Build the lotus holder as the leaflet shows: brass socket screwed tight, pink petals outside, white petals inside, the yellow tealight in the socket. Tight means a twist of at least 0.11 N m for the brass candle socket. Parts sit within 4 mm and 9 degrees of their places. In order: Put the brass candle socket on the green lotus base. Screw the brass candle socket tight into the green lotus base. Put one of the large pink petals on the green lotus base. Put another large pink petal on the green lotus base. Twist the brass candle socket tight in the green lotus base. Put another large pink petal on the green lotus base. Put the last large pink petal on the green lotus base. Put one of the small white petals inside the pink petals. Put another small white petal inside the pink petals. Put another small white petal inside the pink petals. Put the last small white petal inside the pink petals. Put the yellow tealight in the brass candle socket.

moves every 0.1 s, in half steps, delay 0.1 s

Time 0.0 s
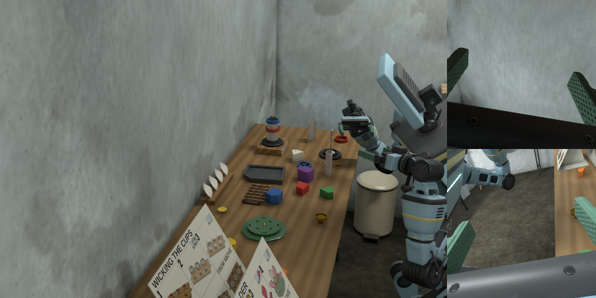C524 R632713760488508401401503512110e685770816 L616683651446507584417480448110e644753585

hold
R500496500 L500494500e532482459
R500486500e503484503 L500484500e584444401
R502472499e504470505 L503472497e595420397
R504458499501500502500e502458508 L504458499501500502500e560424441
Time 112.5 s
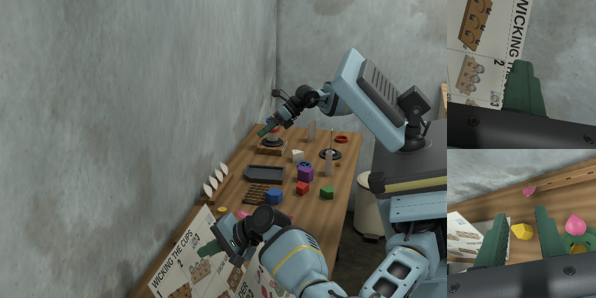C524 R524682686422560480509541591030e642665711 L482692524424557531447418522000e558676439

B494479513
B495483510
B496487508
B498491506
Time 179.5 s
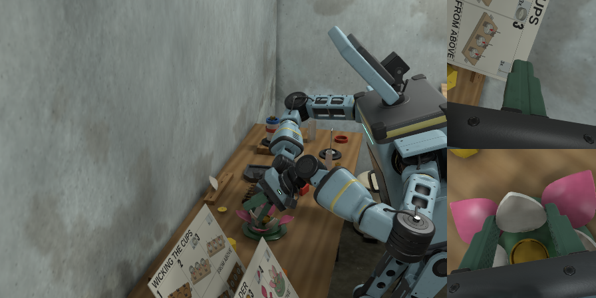C524 R521758673448579466448502585051e569680758 L509692579419557513443418508000e602676514

R500500500498500500500
R500500500496502500500
R500502500
R500506500498500498500
R500506498
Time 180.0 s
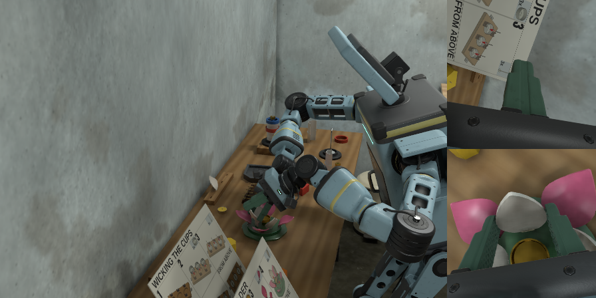C524 R521758673448578465448504586051e570681759 L509692579419557513443418508000e602676514

R500506500500500500500
R500504500
R500504500
R500506500
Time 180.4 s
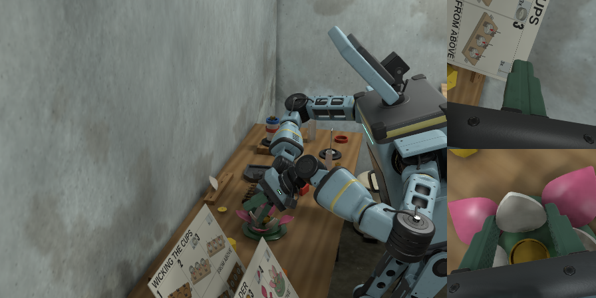C524 R521759672448578465448504585051e570682759 L509692579419557513443418508000e602676514

R500508500
R500512500
R500512500
R500512502
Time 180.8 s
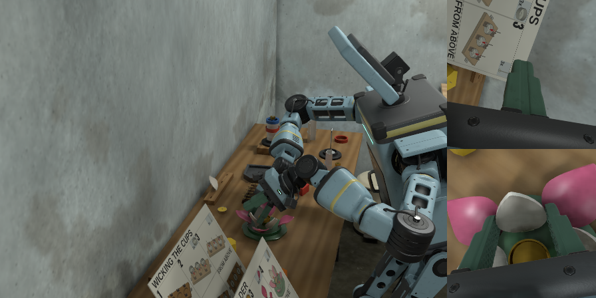C524 R521761672448578465448504585051e570684758 L509692579419557513443418508000e602676514

R500512502
R500510502
hold
R500500500500500500500
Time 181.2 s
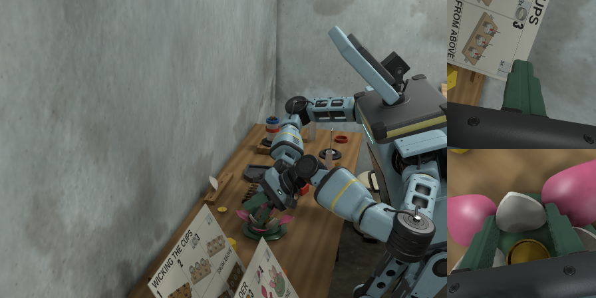C524 R521762672448578464448504585051e570685758 L509692579419557513443418508000e603676514

hold
hold
hold
hold
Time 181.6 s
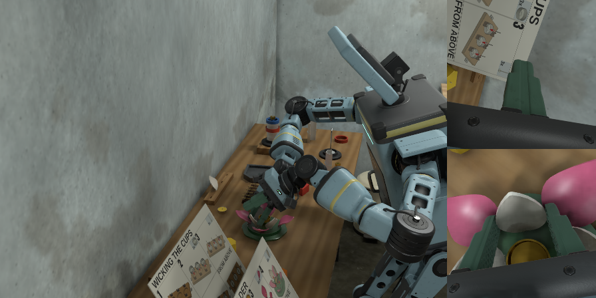C524 R521762672448578464448504585051e570685758 L509692579419557513443418508000e602676514

hold
R500500502500500498514
R500502502502500498506
R500500502
R506490504500500500500
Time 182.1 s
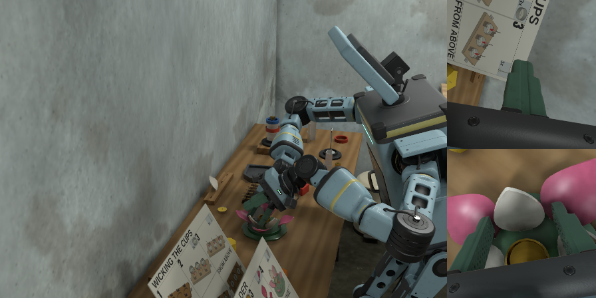C524 R521762673449578465448504585057e570684758 L509692579419557513443418508000e602676514

R514476509
R523454515500502500500
R529430519500506500500e513456529
R519406519502516496500e507438520
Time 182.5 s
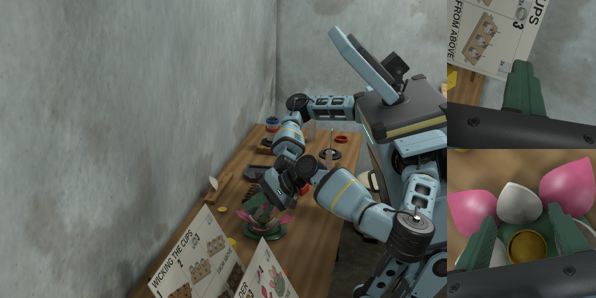C524 R525755675448578466449504586057e572679763 L509692579419557513443418508000e603676514

R503394520504524494504e502428510
R480410545504528494500e513438517
R462440580502532496500e528456535
R451470607502532496500e536478544
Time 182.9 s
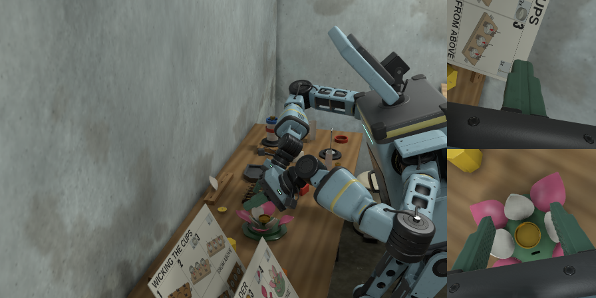C524 R523735683445580477466504594061e576666768 L509692578419557513444418508000e603676514

R447492615502530498500e538492544
R446496615502528500500e536496538
R446500615502528498500e532498532
R448502617502528498500e527500527
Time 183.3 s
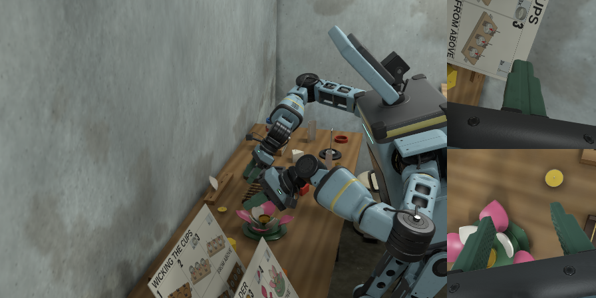C524 R512733708443581490488503599061e584665777 L509692579419557513443418508000e603676514

R448500617502528500500e523500521
R448500617502528500500e519502517
R449502613502528500500e510504510
R455520602504528500500e498514500
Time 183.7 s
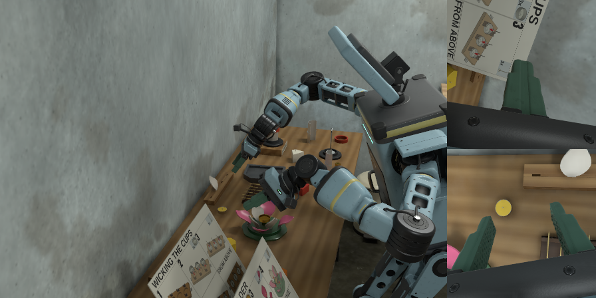C524 R500733733443582504509502600061e588666781 L509692579419557513443418508000e602676514

R460546588504530500500e488524491
R471572555502524502500e477532481
R477578523502516502500
R484566507502508502500
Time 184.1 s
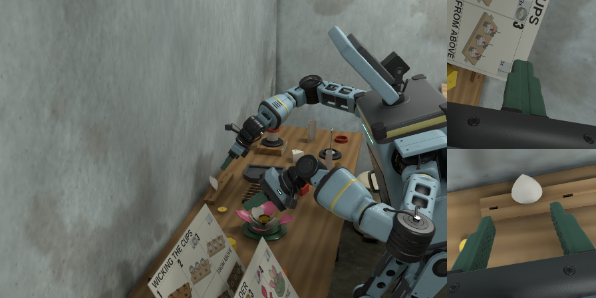C524 R492744749445582516528500596061e584672777 L509692579419557512443418508000e603676514

R486542501
R492518500
R498506500
hold
